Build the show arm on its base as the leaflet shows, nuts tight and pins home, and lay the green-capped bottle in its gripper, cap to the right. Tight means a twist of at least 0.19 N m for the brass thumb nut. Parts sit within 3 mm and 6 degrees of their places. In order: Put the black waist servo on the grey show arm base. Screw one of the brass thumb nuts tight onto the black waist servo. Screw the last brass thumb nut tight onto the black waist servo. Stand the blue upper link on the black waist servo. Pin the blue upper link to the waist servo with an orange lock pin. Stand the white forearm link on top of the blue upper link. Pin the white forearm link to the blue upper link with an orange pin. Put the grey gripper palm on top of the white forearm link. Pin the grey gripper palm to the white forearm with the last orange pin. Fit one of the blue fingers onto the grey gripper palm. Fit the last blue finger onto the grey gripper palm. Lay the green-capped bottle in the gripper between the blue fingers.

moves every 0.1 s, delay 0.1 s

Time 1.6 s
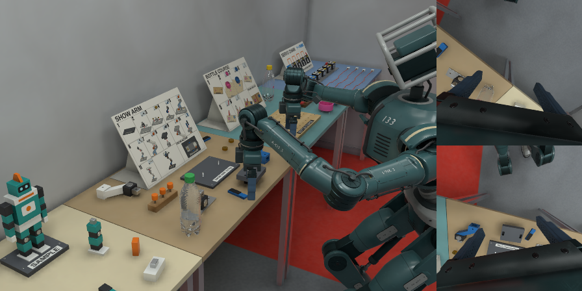C524 R566661627501600498500498400110e589639691 L524664535501600497496497400110e577639492

hold
L500496500
L500490500e499490500
L500484500e500484500
L500482500e500484501
L500485500e500485501
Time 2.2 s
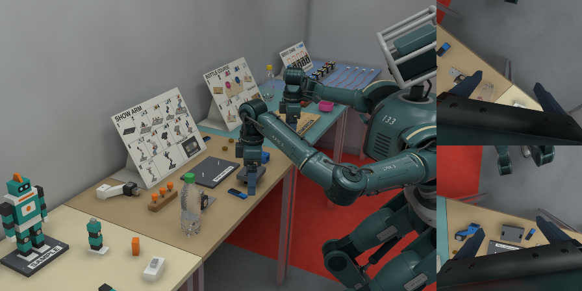C524 R567662627501600498500498400110e589639691 L524658535501600497496497400110e577634492

L500489500e500489501
L500493500e500494501
Le500498500
hold
hold
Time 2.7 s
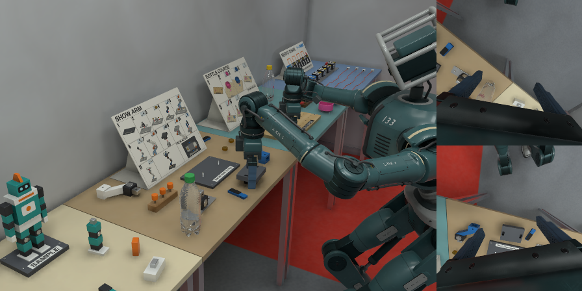C524 R566661627501600498500498400110e588640691 L524655535501600497496497400110e577631492

hold
R500497500 L499498500
R500491500e500492500 L500491500e500491500
R500486500e500486500 L500485500e500485500
R500487500e500486500 L500486500e500486500
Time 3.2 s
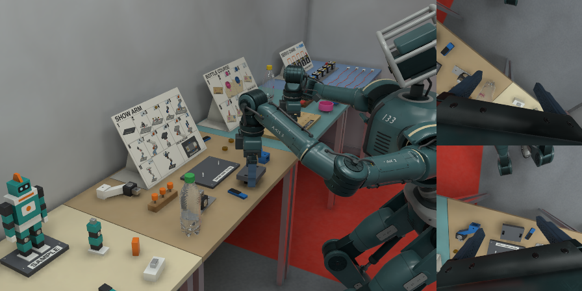C524 R566659627501600498500498400110e588638691 L524652535501600497496497400110e577629492

R500494500e500493500 L500494500e500493500
hold
L500500500
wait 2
B503500498
B514498491
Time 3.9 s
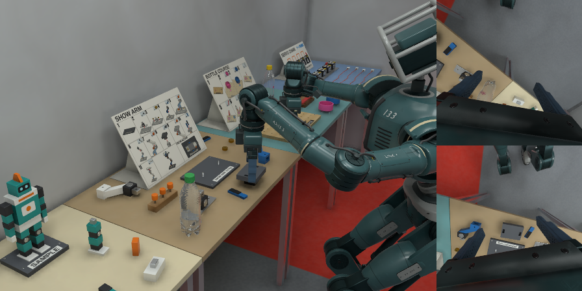C524 R566656627501600498500498400110e589634691 L524650535501600497496497400110e577625492

B529496481
B544493472
B552492467
B555491465
B551492467
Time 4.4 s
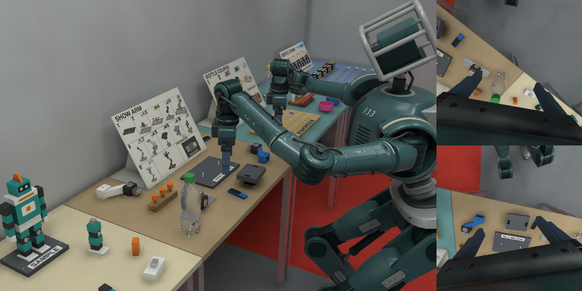C524 R553656637501600498493498400110e580634699 L504650548501600497489497401110e554625502

B542494472
B528496482
B512498492
hold
hold
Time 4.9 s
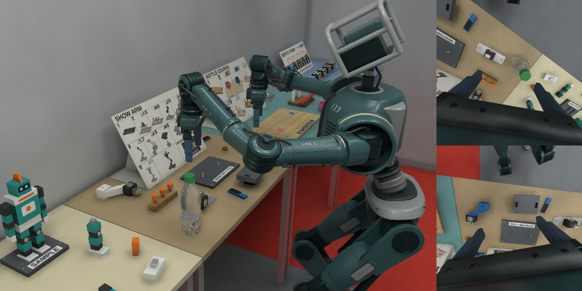C524 R539657650501600498484498401110e571634710 L482650565501600497480497402110e528625515

hold
hold
hold
hold
R498505490499505500460e497497498 L502495491500498503500e504495489
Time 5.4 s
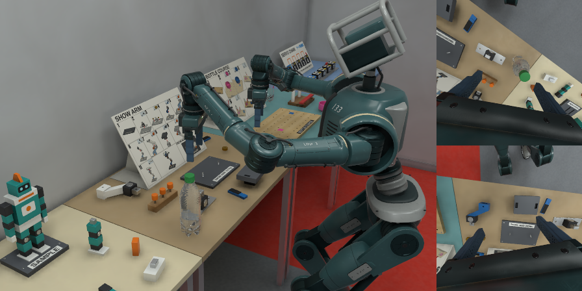C524 R540656649501600498485498401110e572634709 L483650565501600497480497402110e529625515

R496512479497511500460e494493495 L504490481499496506500e509488478
R493518467496517500460e491488491 L506483469498494509500e517480466
R491522460495521500466e487486487 L508479462498492511500e524474460
R488525456494524501500e482495482 L509476456499491512500e530475457
R486526454494527501500e480506477 L510475454499491512500e533477460
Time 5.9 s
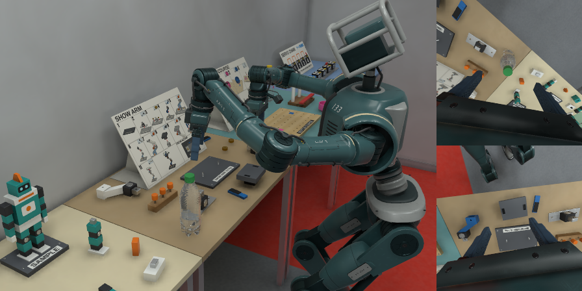C524 R536665634500600492459493409077e567630705 L486642551486599494491492401110e536618501

R484524456493528500500e480511475 L510475455499491512500e532487464
R483521460493529499500 L509475455499491513500e530497468
R481516465494529499500 L509475455499491513500
R478513470494529499500 L510475455500491513500
R474512475494529498500 L510475455500492513500
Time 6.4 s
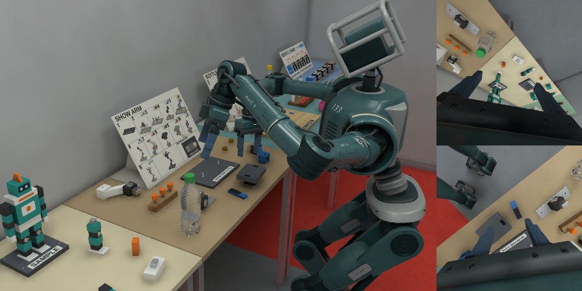C524 R525676612494598482416485448065e556635690 L491628524463592488512492401110e555613480

R469513477493529497500 L509475456500492513500
R465514478493529497500 L508479462500493511500
R463516479493529497500 L506482469501494509500
R461516480492528496500 L504488478501496506500
R459516481491528496500 L503492486500498504500
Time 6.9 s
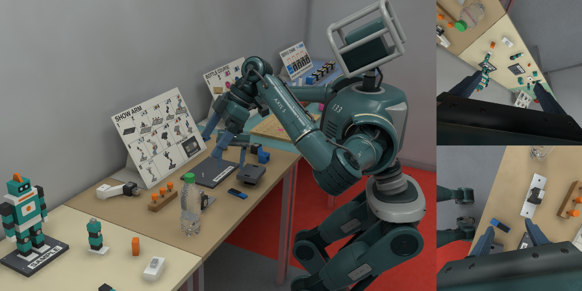C524 R508683601489596476401488494065e552639681 L494618507448584484524496403110e565616472

R458518481491527496500 L502496493
R459520482492525497500
R466525483494521497500
R475526485496515498500
R486523489498508500500
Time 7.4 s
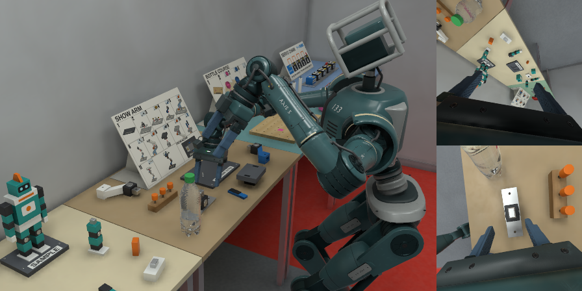C524 R488694592484594469408497538065e548645665 L495616504446583483525497403110e568617471

R493517493
R497511497
R499505499500500500500
hold
hold
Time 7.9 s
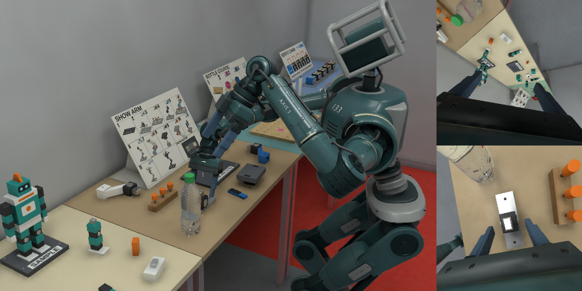C524 R485700589483593469410498543065e548649660 L495616504446583483525497403110e568617471

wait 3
R499509498
R498518495
R497520494
R497516495
R498510497
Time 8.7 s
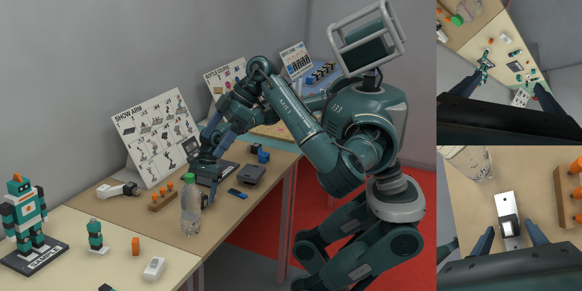C524 R484706588483593469410498543065e548651657 L495616504446583483525497403110e567617471

R499505499
hold
hold
R500500500500500500460
R500500500500500500460
R500500500500500500460
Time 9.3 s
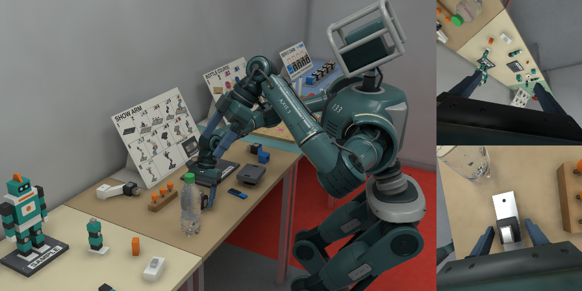C524 R483709587483593469410498543065e548652655 L495616504446583483525497403110e567617471

R500500500500500500460
R500500500500500500460
R500500500500500500460
R500499500
R500493500
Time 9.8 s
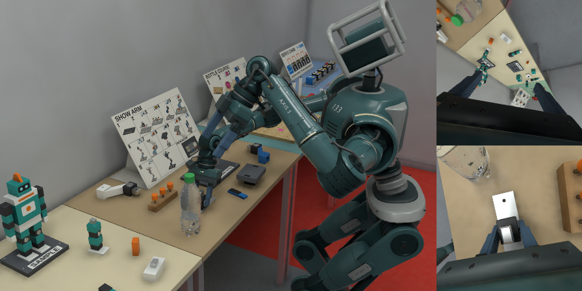C524 R483709587483593469410498543039e548652655 L495616504446583483525497403110e567617471

R500487500
R500483500
R500482500
R500485500
R500490500
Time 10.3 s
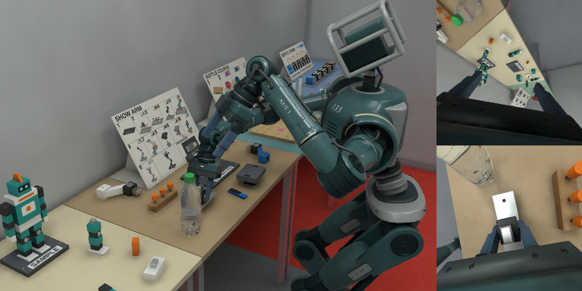C524 R483702587483593469410498543039e548649656 L495616504446583483525497403110e567617471

R500495500
hold
hold
hold
R501499510
R503497522
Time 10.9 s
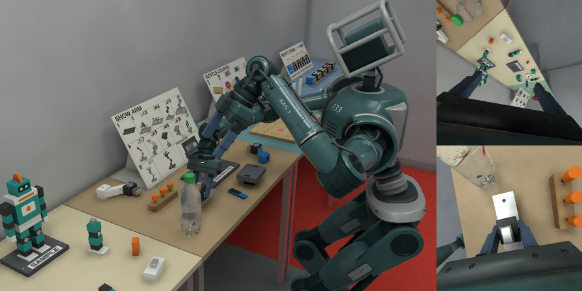C524 R483700587483593469410498543039e547648656 L495616504446583483525497403110e567617471

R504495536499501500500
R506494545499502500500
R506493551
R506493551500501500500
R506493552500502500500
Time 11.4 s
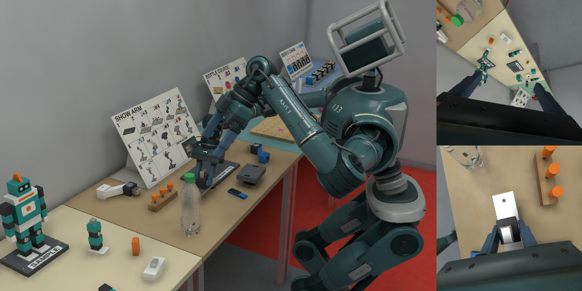C524 R486698606482593468410497544039e551648675 L495616504446583483525497403110e568617471

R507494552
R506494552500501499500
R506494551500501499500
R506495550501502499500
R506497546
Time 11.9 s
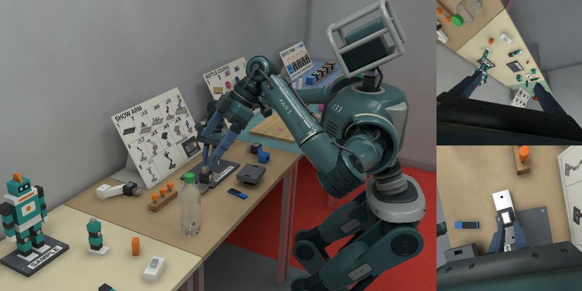C524 R489694636481593469412498547010e563647698 L495616504446583483525497403110e568617471

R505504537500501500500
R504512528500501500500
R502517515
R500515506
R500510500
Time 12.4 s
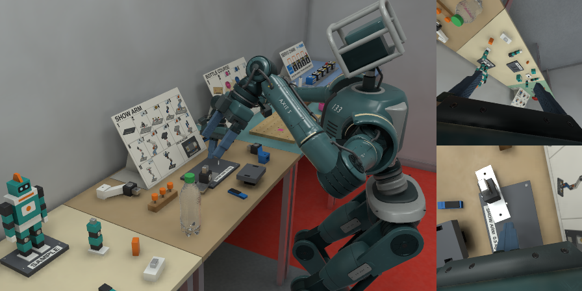C524 R491698651480593469413498549000e569649704 L495616504446583483525497403110e568617471

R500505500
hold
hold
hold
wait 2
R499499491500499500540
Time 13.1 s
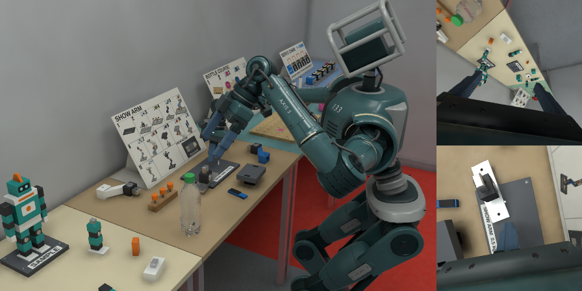C524 R491700652481593470413498549000e569649704 L495616504446583483525497403110e567617471

R497498482500497500540
R496497472500494500540
R495496466500493500540
R494497466500493500540
R494497470500494500537
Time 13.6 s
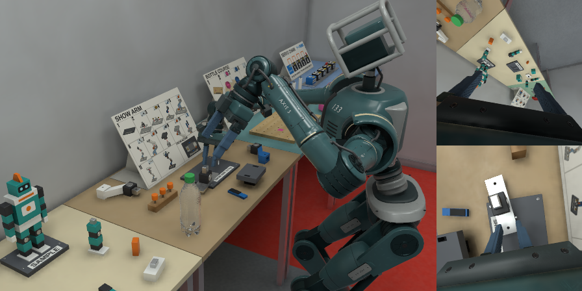C524 R489699637484593468408498540037e562649695 L495616504446583483525497403110e567617471

R495497477500495500500
R497498484
R498499491500498500500
hold
hold
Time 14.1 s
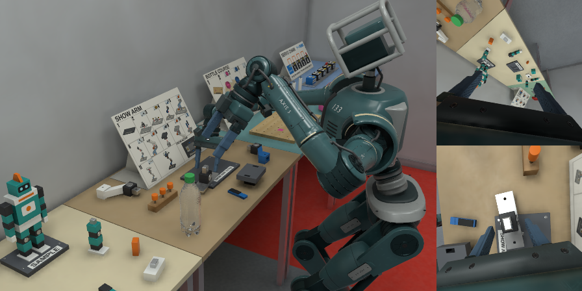C524 R487698629486593467406498535065e558649690 L495616504446583483525497403110e567617471

hold
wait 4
R500508497
R499517494
R498520493
R498516495501501501500
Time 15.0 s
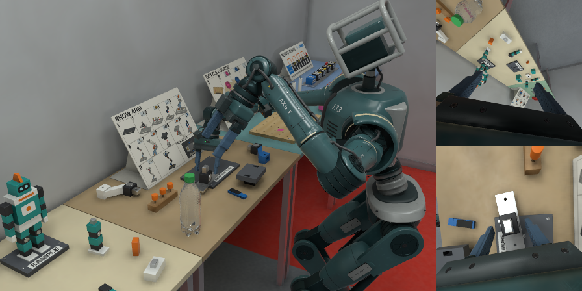C524 R487701628486593467406498535065e558650689 L495616504446583483525497403110e568617471

R499510497
R500504498500500500500
hold
hold
R500499500500500500460
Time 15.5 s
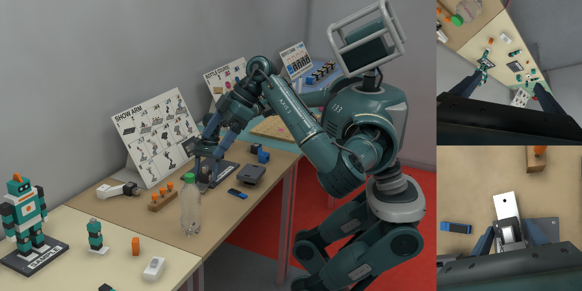C524 R487706627485593468406497535065e557652687 L495616504446583483525497403110e567617471

R500500500500500500460
R500500500500500500460
R500500500500500500460
R500500500500500500460
R500500500500500500490
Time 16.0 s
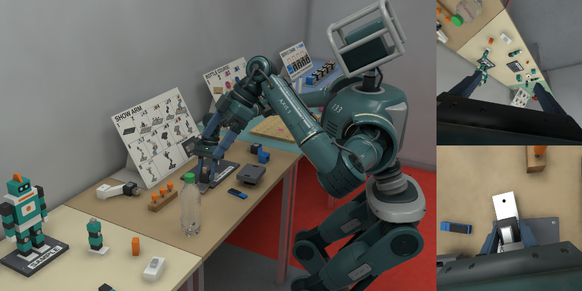C524 R487706627485593468406497535040e557652687 L495616504446583483525497403110e567617471

R500499500500500500490
R500494500500500500490
R500487500
R500482500
R500481500
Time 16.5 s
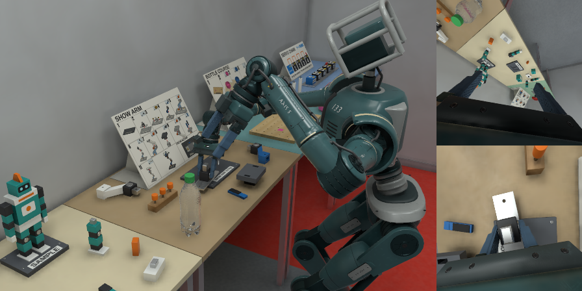C524 R487702627485594468406497535039e557651687 L495616504446583483525497403110e567617471

R500486500
R499490500
R500495500
hold
hold
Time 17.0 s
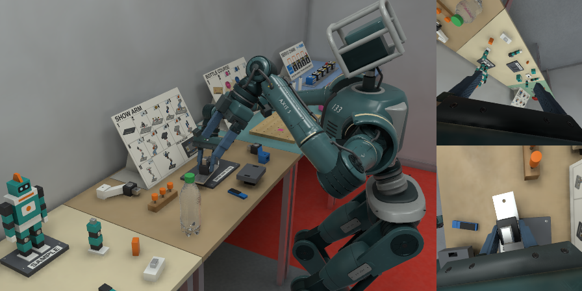C524 R487697627485593468406497535039e557648688 L495616504446583483525497403110e567617471

hold
R502498509500502500500
R503496520500503500500
R505493533499505500500
R507491539499507500500
R507491539500507500500 L500500500
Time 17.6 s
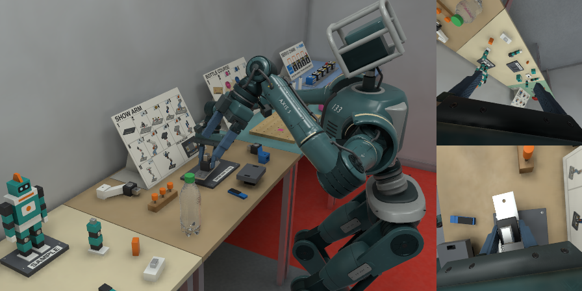C524 R488695634484593468408497539039e560648694 L495616504446583483525497403110e568617471

R506494534500506500500
R505503525500505500500
R504513517
R502516509500501500500
R500514504
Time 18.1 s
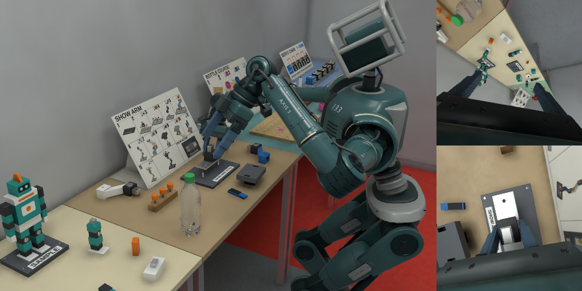C524 R491695650480593470412497548039e568648703 L495616504446583483525497403110e568617471

R500510500
hold
hold
R500500500
hold
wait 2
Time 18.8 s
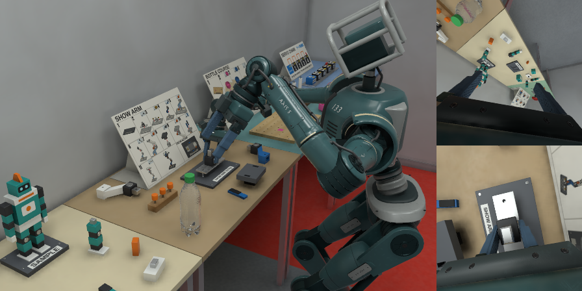C524 R491700651480593470413497548039e569650704 L495616504446583483525497403110e567617471

R500502500
R500505500500501499500
R501508501
R501510501
R501510501
R500509501
